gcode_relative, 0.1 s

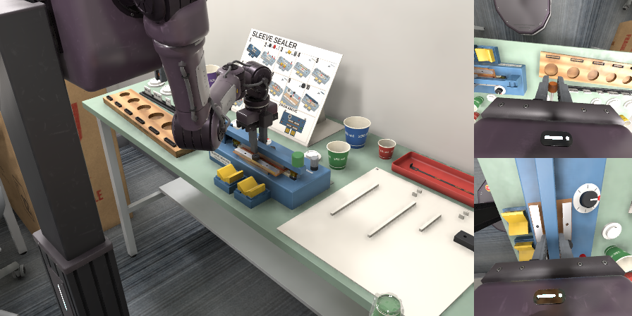R 443 -22 96, 0 -1 -100, 100 -6 0, 22. L 359 294 248, 0 0 -100, 5 100 0, 17. Base. Camera -369 -870 779, 56 65 -52, 73 -68 -6

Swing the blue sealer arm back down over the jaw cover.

T1 G91 G1 X-0.3 Y0.2 Z2.1 A0.0 B0.0 C0.0 S0.0
T2 G91 G1 X0.0 Y0.0 Z0.0 A0.0 B0.0 C0.0 S0.0
